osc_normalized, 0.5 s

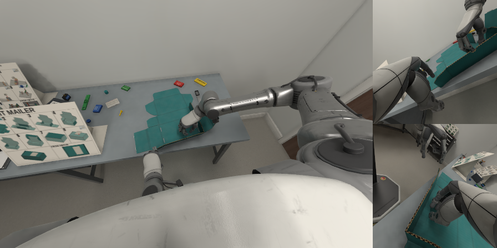R 458 -111 41, 0 0 -100, -10 100 0, 11, tips 17 38 133, 25 64 135, 6 67 135, -11 68 131. L 331 77 76, 37 4 -93, -92 -10 -37, 47, tips 11 -7 134, 16 -94 135, 7 -47 80, -11 -43 71. Base. Head -13 58. Camera 121 -17 683, 52 -12 -85, -23 -97 0

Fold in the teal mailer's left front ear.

[-0.001, -0.004, -0.035, 0.000, 0.000, 0.000, 0.67, 0.000, 0.000, 0.000, -0.006, 0.001, -0.002, 0.000, 0.000, 0.000, 0.000, 0.000, 0.000, -0.003, -0.001, -0.005, 0.000, 0.000, 0.000, 0.09, 0.000, 0.000, 0.000, 0.000, 0.000, 0.000, 0.000, 0.000, 0.000, 0.000, 0.000, 0.000, 0.000, 0.000, 0.000, 0.000, 0.000]
